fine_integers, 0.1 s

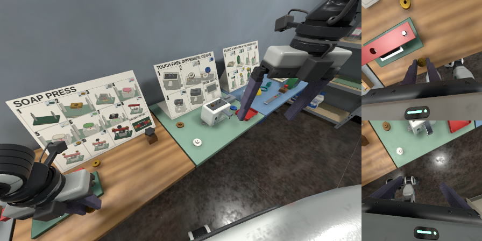R 321 -330 1047, 0 0 -100, -28 -96 0, 128. L 307 208 837, 1 -1 -100, 5 -100 1, 29. Base. Camera 148 -25 1275, 68 -22 -70, -30 -95 0
32114,-33046,104667,-31095,4465,17,12800,30718,20775,83655,31347,846,98,2865,0,0,0

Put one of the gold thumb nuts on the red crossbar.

32108,-33030,104682,-31099,4465,12,12800,31185,23246,86055,30863,5606,110,0,-5,10,1
